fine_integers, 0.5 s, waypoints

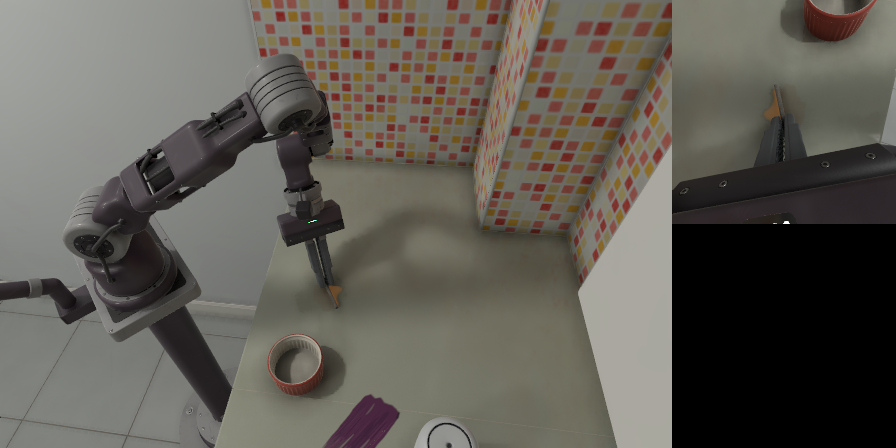R 241 282 17, 45 -13 -89, -27 -96 0, 5. Camera 671 32 721, -56 37 -74, 60 80 -5
24055,28228,1654,29603,-4038,7286,522

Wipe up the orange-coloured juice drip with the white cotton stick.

24456,29438,1554,29643,-3926,7257,510
